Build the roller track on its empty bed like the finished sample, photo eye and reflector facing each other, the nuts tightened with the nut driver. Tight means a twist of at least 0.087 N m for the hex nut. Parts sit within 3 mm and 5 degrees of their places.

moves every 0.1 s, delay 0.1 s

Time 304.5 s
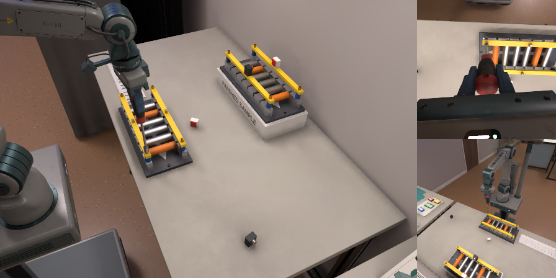C546 R456645418501600504447497585032e374571386

R499500500500506501500
R499498500500505501500e496501508
R499497499500506501500e494501515
R499498500500506501500e494502521
R499499500499506501500e496501519
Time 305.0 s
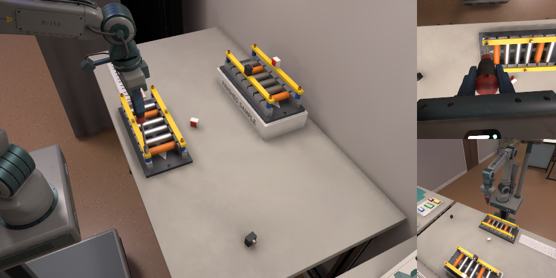C546 R456645418502600504454497589032e372571390

R500499500500506501500e498502514
R500499500500506501500e499501510
R500500500500506501500e499501509
hold
hold
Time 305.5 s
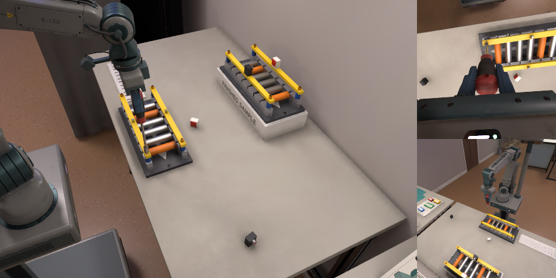C546 R456645418502600504463497593032e370572397

hold
R499499499500496501500
R499498500500492501500
R500493500500493501500
R499488501500495501500
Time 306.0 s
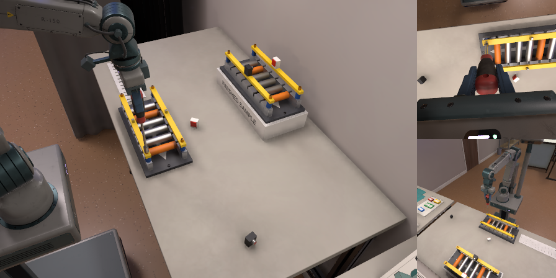C546 R456645418502600504457497590032e370572398

R498486505500487501500
R496487510499474499500
R492489517499459499500
R489490522499447499500
R488493524500441499500
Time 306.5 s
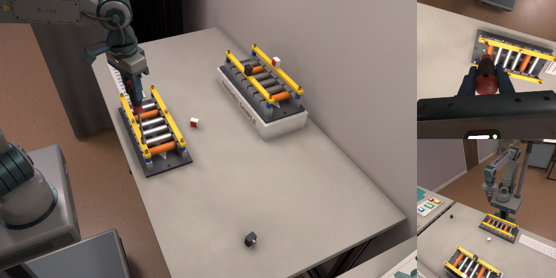C546 R454639423500600503423498563032e369572396

R489495525500440498500
R489496525501440498500
R489496525501439498500
R489497525501439499500
R489497525501439498500
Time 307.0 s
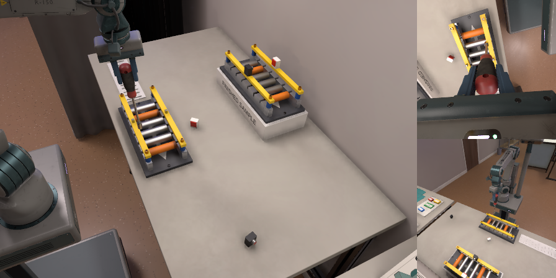C546 R449636436500600504407502463032e368571393

R489498526501440499500
R488498526502440499500
R488499525502439499500
R487499523503439500500
R487498523502439500500
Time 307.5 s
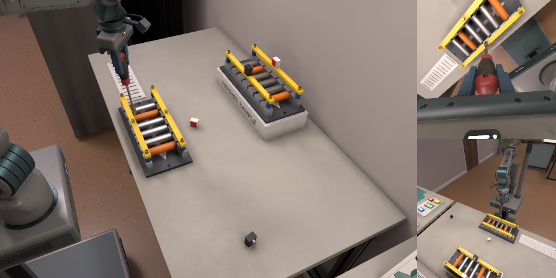C546 R443636450498600505489505401032e374571390

R487499524502440501500
R487499525502440501500
R487499525502439501500e535505498
R488499524502439501500
R489499524502440502500
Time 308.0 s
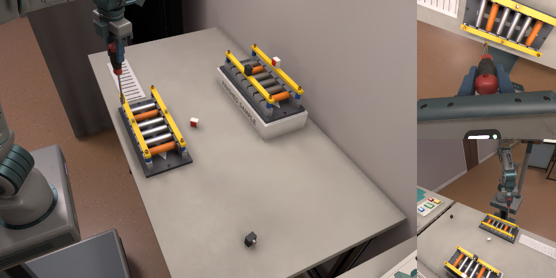C546 R435635463492600502582508443032e388572389

R488500525501440502500
R488500526501440502500
R488501525500439502500e543518518
R488501524500439502500e540520523
R489502525499440502500e534521527
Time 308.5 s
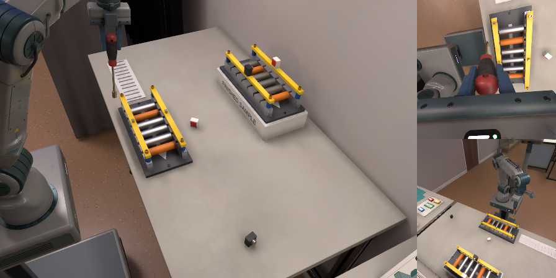C546 R428635475491599492589512545032e410579395

R489502526499440501500e527521530
R489503527499440501500
R489504528499440501500
R488506531499440500500
R488508532499444500500e502513531
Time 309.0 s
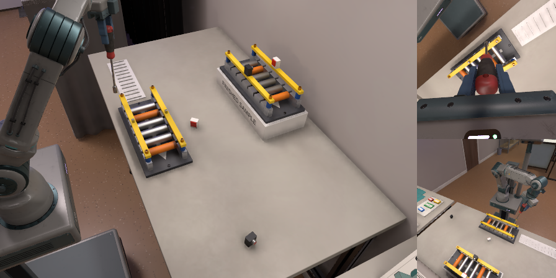C546 R423637488502599485504515599032e423589410

R489513526499460500500e498509523
R492515518500479500500e499506515
R497512508500492500500
R499504503
hold
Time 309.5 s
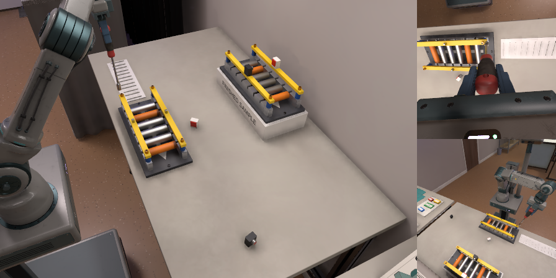C546 R419643498509599486456516588032e423594421

hold
R502501497
R503502495500500499500
R504502493
R503502493
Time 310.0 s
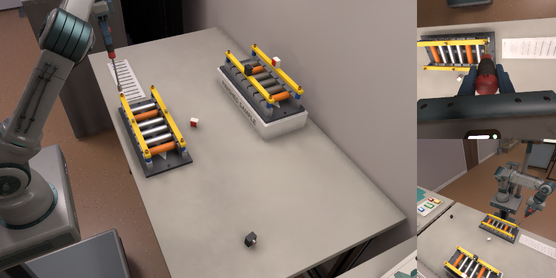C546 R420643496510599487456516588032e424594420

R502503495
R501503497
R501502497
R502500496
R504500495
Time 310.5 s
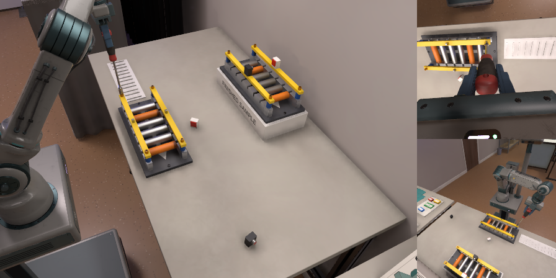C546 R421645494510599487456516588032e424593417

R505500496
R503500494501499500500
R501499491502500500500
R503498488504500501500
R506498486506500503500
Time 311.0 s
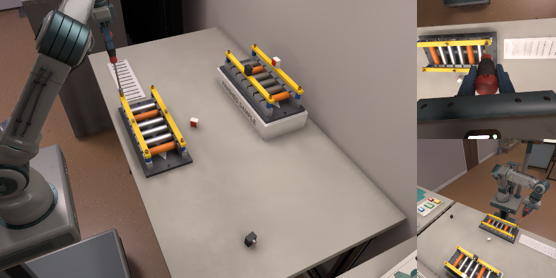C546 R422645492508599491456511589032e425592412

R508500486508500504500
R507501487508500504500
R504501492505500502500
hold
hold
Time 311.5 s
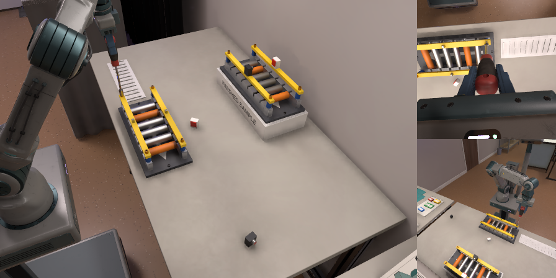C546 R425645486501600504456497590032e428589398

hold
R501499500500522500500
R501500500500545500500e481488503
R499499500500556499500
R499499499500557499500
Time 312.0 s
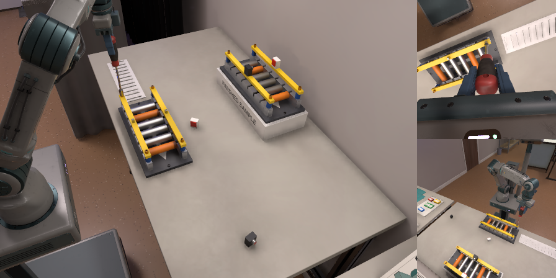C546 R425645486502600503494497600032e424587399

R499499499500557499500
R500499499500557499500
R500499500500557500500e484494506
R500499499500557500500
R500499500500557500500
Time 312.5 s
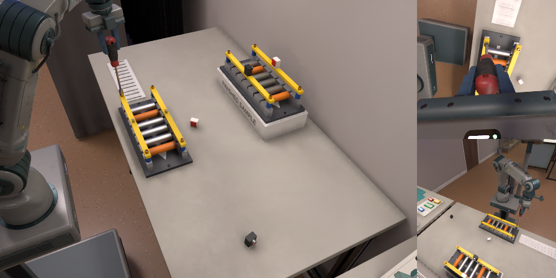C546 R424645487504600499581497559032e412581401

R499500500500557500500
R499500500499557500500
R500500499500557500500
R500500499500556500500
R499500500500556500500e492497501
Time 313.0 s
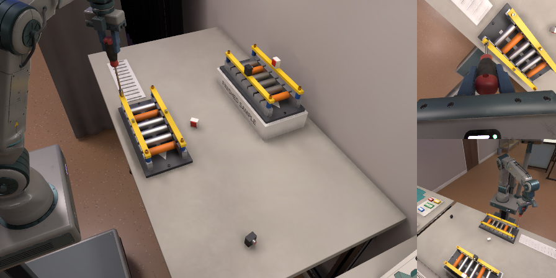C546 R425645487501600496593497463032e405579404

R499500501499557500500
R499500501500557501500
R499499500500557500500
R499499500500557500500
R500499500500557501500
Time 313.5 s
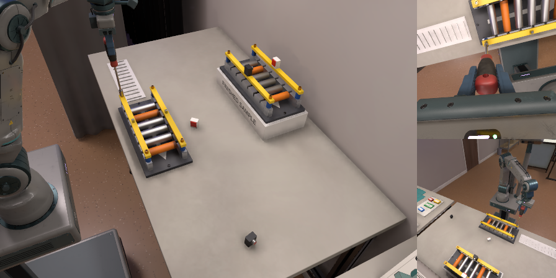C546 R425645488498600497519497402032e400577404

R500499500501557501500
R500499500500557500500
R499499501500556500500
R500499501500549500500
R500499500501541500500
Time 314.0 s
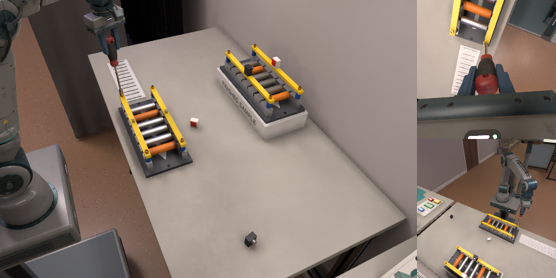C546 R425645487496600500428497431032e395576404

R501499500501537500500
R501499500501536500500
R501499501500536500500
R500499501500534500500
R500499500501523500500
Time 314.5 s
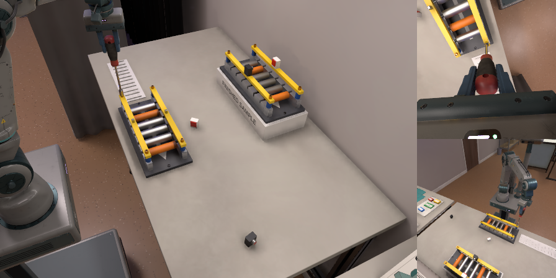C546 R425645487497600502401497488032e392575404

R500499500
hold
hold
R500498500501496500500
R500497500501492500500
